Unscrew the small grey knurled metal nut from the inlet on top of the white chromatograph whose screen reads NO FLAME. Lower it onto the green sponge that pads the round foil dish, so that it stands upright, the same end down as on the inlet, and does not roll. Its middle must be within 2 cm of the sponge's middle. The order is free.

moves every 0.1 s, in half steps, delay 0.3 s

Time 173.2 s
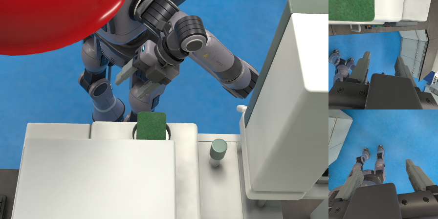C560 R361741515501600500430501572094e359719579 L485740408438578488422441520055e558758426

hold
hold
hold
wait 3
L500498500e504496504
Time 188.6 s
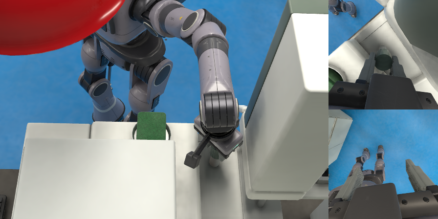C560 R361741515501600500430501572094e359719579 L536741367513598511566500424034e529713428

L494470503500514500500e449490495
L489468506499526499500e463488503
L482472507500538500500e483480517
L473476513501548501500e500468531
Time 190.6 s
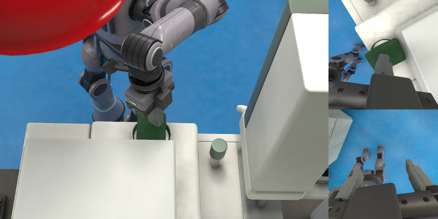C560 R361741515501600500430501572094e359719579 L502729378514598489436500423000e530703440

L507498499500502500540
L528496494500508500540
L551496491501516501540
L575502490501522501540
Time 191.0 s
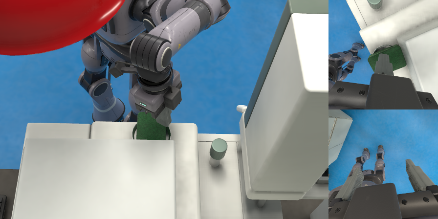C560 R361741515501600500430501572094e359719579 L506728377514598490442500419000e531703440

L586510487500524500537
L581518487500522500500
L566522490500520500500
L548520491500514500500
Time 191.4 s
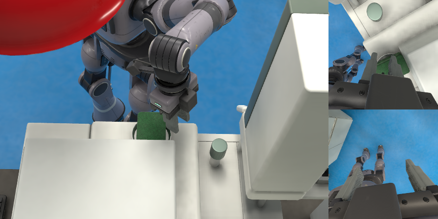C560 R361741515501600500430501572094e359719579 L516728376513599489433500425040e536705440

L533516496501510499500
L516508498
hold
hold
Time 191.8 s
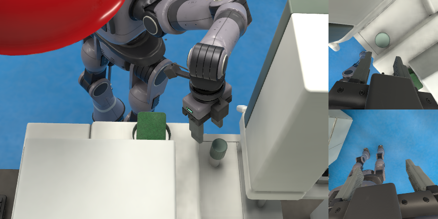C560 R361741515501600500430501572094e359719579 L531732373510599487423499436049e546711441

L504512496499500499496
L508524489e508506500
L513530484
L513530484500500500506
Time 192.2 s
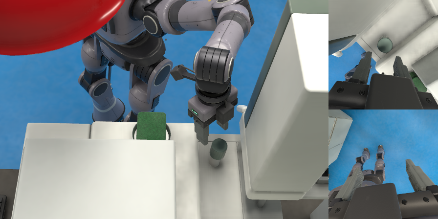C560 R361741515501600500430501572094e359719579 L533733373511599487422500438049e547712441

L511528486
L508522489
L507516493
L504510496500500500460
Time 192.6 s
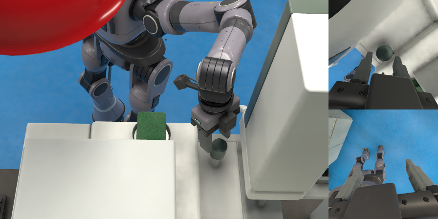C560 R361741515500600500430501572094e359719579 L535739370511598487422500438045e549714440

L503504497500500500460
L500500497500500500460
L499500499
hold
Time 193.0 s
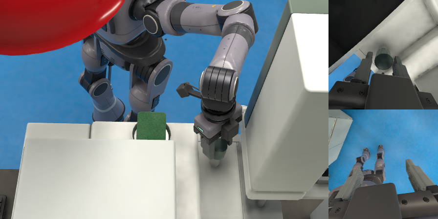C560 R361741515501600500430501572094e359719579 L536743368511598487422501438045e550716439

L500500500500500500490
L500500500499494501490
L499496499499472501490
L499494499500444500500
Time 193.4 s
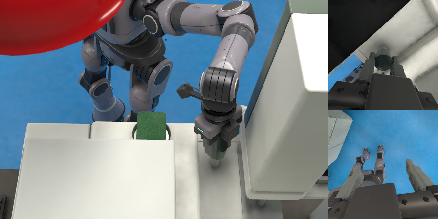C560 R361741515500600500430501572094e359719579 L537743368511598487422501438034e550716439

L497492500500420500500
L496492499499408499500
L496492499499412499500
L494494497501428499500
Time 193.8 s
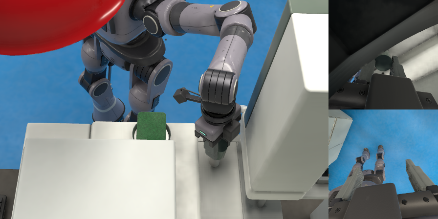C560 R361741515500600500430500572094e359719579 L537743368513599489435500424035e548715438

L499500499500458500500
L497500500
hold
hold
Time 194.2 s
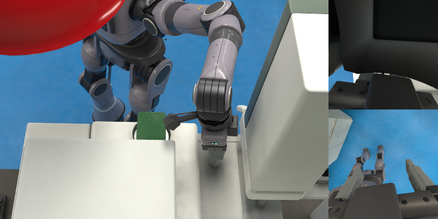C560 R361741515500600500430501572094e359719579 L536741367518598499492501400034e539712434

L497496500
L497490500
L497484500
L497482500
L500478500
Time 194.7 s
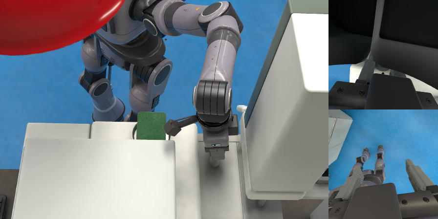C560 R361741515500600500430501572094e359719579 L536741367518598500498500400034e539712434

L500474500
L494472503500504500500
L487472507500508500500
L477474511500512500500
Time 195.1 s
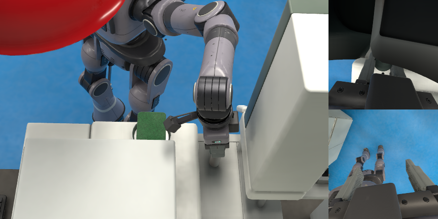C560 R361741515501600500430501572094e359719579 L536737367517598500498500400034e536711433

L468478513500514500500
L459482516500516500500e489482514
L453486516500516500500e489482517
L446488517500516500500
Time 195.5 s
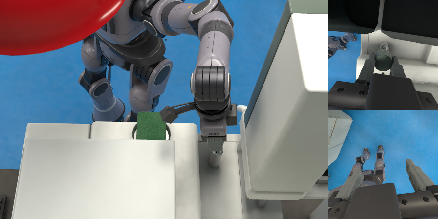C560 R361741515500600500430501572094e359719579 L534732368517599499494500400034e533709433

L442492519501518501500
L439496519501518501500
L435498517500516500500
L434500516500516500500
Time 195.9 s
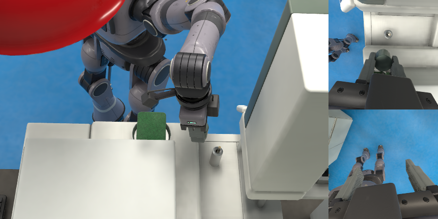C560 R361741515501600500430501572094e359719579 L524728372517598497481500402034e531706437

L435504512500514500500
L445508507501510501500
L455512506501506501500
L466510503
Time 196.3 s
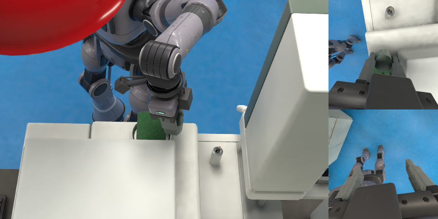C560 R361741515500600500430501572094e359719579 L510728376517598495468500405034e528703438

L477508500
L487506499
hold
hold
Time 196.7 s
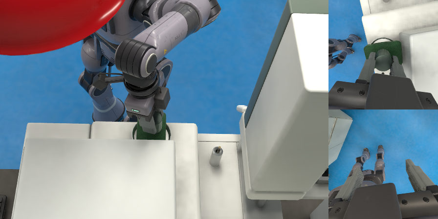C560 R361741515500600500430501572094e359719579 L500730377516598494464501407034e525703438

hold
hold
hold
hold
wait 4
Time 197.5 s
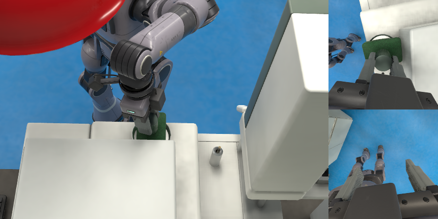C560 R361741515500600500430501572094e359719579 L498730377516599494464501407034e524703438

hold
hold
hold
hold
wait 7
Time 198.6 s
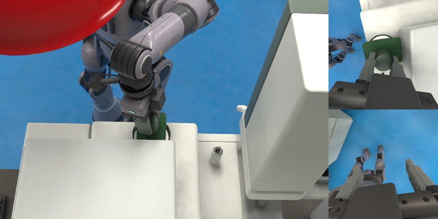C560 R361741515500600500430501572094e359719579 L498730377516599494464501407034e524703438

hold
hold
hold
hold
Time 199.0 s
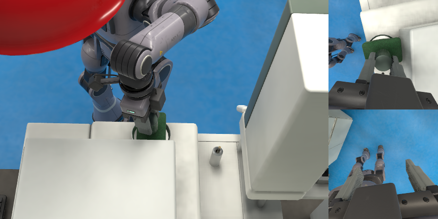C560 R361741515500600500430501572094e359719579 L498730377516599494464501407034e524703438

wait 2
L500502500
L500506500
L500508500
L500508500
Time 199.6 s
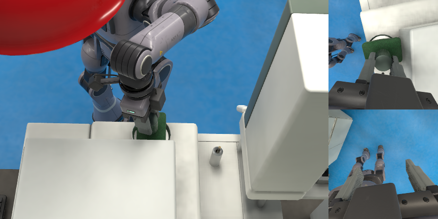C560 R361741515500600500430501572094e359719579 L498730377516599494464501407034e524703438

L500508500
L500506500
L500506500
L500508500
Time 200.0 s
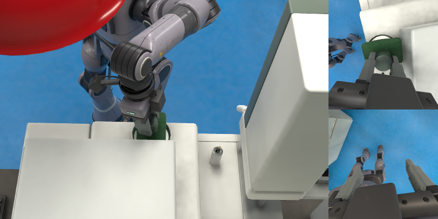C560 R361741515500600500430501572094e359719579 L498732377516599494464501407034e525703438

L500498500
hold
hold
L500502500
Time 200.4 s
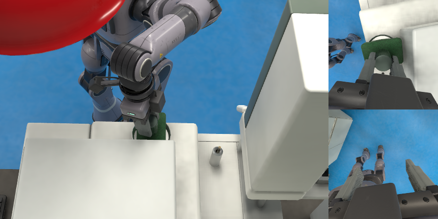C560 R361741515501600500430501572094e359719579 L498733377516599494464500407034e526703438

hold
hold
hold
hold
L500500500500500500524
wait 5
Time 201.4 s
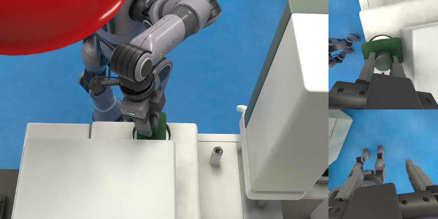C560 R361741515500600500430501572094e359719579 L498732377516599494464501407034e525703438

L500498500
L499490501
L497478503
L500466508
L506460517
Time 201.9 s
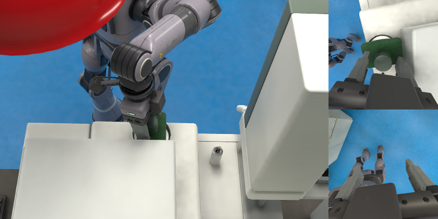C560 R361741515500600500430501572094e359719579 L498732377516599494464501407058e525703438

L521464532
L537472548
L548484556e555488549
L548492556e555490555
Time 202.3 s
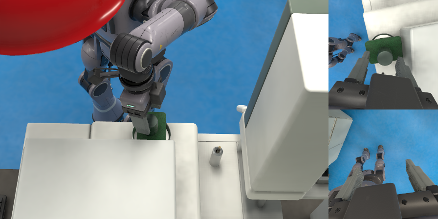C560 R361741515501600500430501572094e359719579 L498726379516599494464501407058e523702439

L540498548e546496545
L528502534e531500531
L514502517
hold
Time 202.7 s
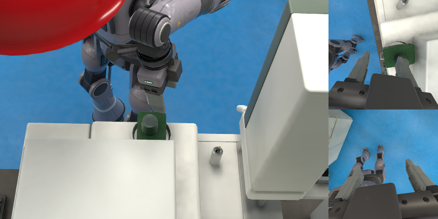C560 R361741515500600500430501572094e359719579 L508722390516599494464500407058e534699448

hold
hold
hold
hold
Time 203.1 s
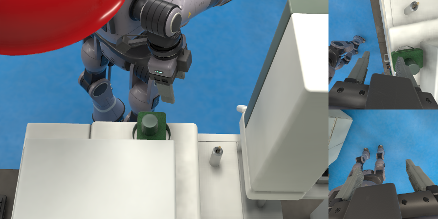C560 R361741515501600500430501572094e359719579 L511722395516599494463500407058e538699452

hold
hold
hold
hold
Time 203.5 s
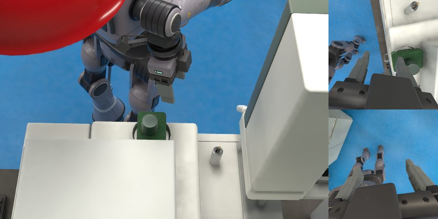C560 R361741515500600500430501572094e359719579 L511722395516599494464500407058e538699452

hold
hold
hold
hold
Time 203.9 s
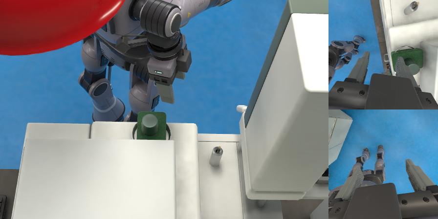C560 R361741515500600500430501572094e359719579 L511722395516599494464500407058e538699452

done
